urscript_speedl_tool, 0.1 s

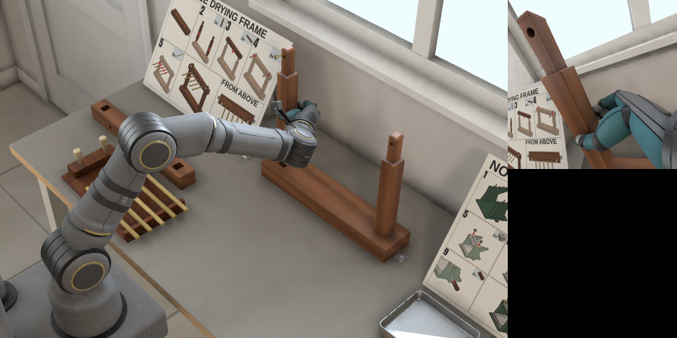R 59 1083 1403, -50 40 77, 84 0 55, 29, tips 12 15 104, 17 56 105, 3 57 105. Base. Camera 1280, -1 67 75, 100 2 0

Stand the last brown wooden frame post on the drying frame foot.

speedl(in_tool([0.000, 0.000, 0.000, 0.00, 0.00, 0.00]), a=5)
rq_move(209)
set_thumb([0.000, 0.000, 0.000])
set_index([0.000, 0.000, 0.000])
set_middle([0.000, 0.000, 0.000])
set_base([0.000, 0.000, 0.00])
